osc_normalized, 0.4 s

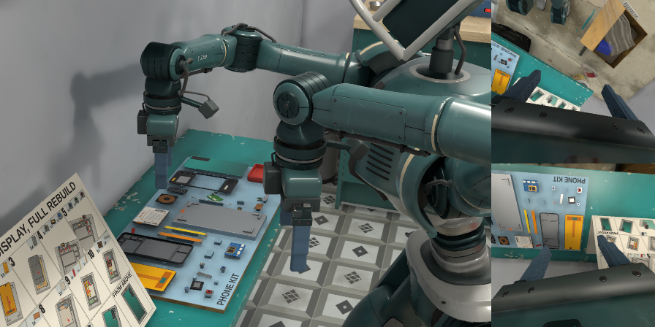R 496 -57 1037, 0 0 -100, 6 100 0, 84. L 306 282 1098, 0 0 -100, 0 100 0, 110. Base. Camera 456 1147 1625, -8 -90 -43, -100 7 4

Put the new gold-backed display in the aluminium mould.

[0.129, -0.213, -0.478, 0.003, -0.002, -0.266, -0.53, 0.000, 0.000, 0.000, 0.000, 0.000, 0.000, -1.00, 0.000, 0.000, 0.000]
